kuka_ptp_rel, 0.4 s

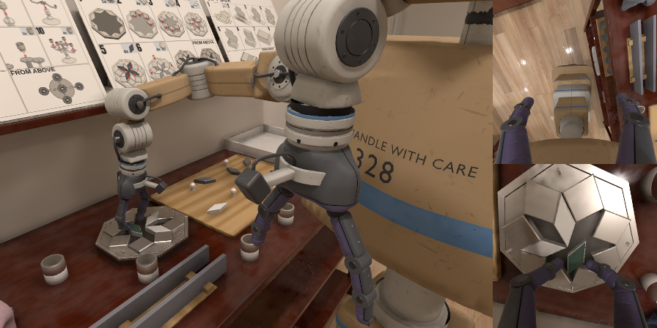R joints 16 84 -24 100 -79 -15 69, 280 -576 809, 7 -12 -99, 86 52 0, 34, tips 0 -26 146, 0 25 146. L joints 125 -14 -89 87 -84 32 -76, 284 -32 1032, 0 0 -100, 0 -100 0, 126, tips 0 75 146, 0 -74 147. Torso joints 467. Base. Camera 513 140 1276, -59 -70 -40, -77 64 1

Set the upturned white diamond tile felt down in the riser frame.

R: PTP_REL {A1 -0.85, A2 -0.16, A3 -0.45, A4 -0.72, A5 1.45, A6 -0.23, A7 -0.83}
R: GRIP(34.7)
